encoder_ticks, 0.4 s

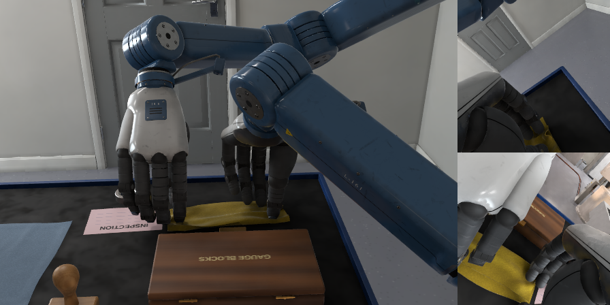R joints 61 6 -55 65 77 -77 -48, 786 141 22, 0 1 -100, -5 100 1, 36, tips 21 38 177, 29 95 178, 6 95 178, -18 96 173, -39 99 155. L joints 34 35 -30 110 76 -90 -41, 621 144 22, 0 0 -100, -4 100 0, 17, tips 21 -47 176, 30 -85 178, 6 -86 178, -18 -88 173, -39 -90 155. Torso joints 467. Camera 702 853 453, -1 -90 -43, -100 3 -2
2746,2115,1420,2791,2927,1176,1506,36,21,38,177,29,95,178,6,95,178,-18,96,173,-39,99,155,2434,2442,1701,3296,2917,1025,1586,17,21,-47,176,30,-85,178,6,-86,178,-18,-88,173,-39,-90,155,467

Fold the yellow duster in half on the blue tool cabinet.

2746,2115,1419,2791,2926,1176,1507,36,21,38,177,30,95,178,6,95,178,-18,96,173,-39,99,155,2435,2436,1695,3295,2911,1026,1589,37,21,-36,176,30,-98,178,6,-96,177,-18,-94,173,-39,-96,155,467
